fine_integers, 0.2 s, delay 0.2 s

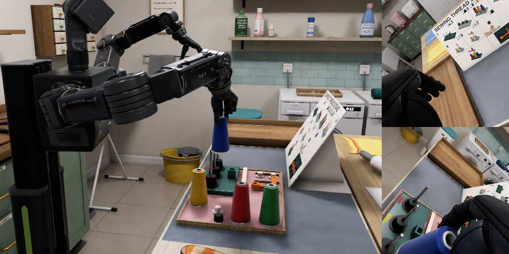R 488 -93 241, 1 -1 -100, 34 94 0, 31, tips 13 17 104, 20 61 105, 5 62 105, -8 34 48, -18 34 43. L 393 412 366, 0 0 -100, -100 0 0, 81, tips 13 10 103, 18 -89 104, 3 -90 105, -11 -90 102, -24 -88 86. Base. Camera 436 -1171 500, -3 97 -25, 100 3 0
48843,-9284,24052,5481,30812,-71,3106,1311,1745,10419,1963,6058,10523,542,6164,10523,-807,3436,4831,-1795,3405,4332,39256,41172,36578,22216,-22182,-6,8060,1263,1037,10329,1775,-8906,10425,335,-8956,10524,-1055,-9011,10210,-2367,-8788,8574,0,0,0

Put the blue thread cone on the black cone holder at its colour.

46237,-6251,24745,5467,30865,-30,1623,1483,3874,9814,1834,5074,10286,500,5020,10096,-807,3536,4731,-1795,3505,4232,39240,41230,36560,22219,-22187,-11,8060,1262,1036,10329,1775,-8906,10425,335,-8956,10524,-1056,-9011,10210,-2367,-8788,8574,-10,-2,0
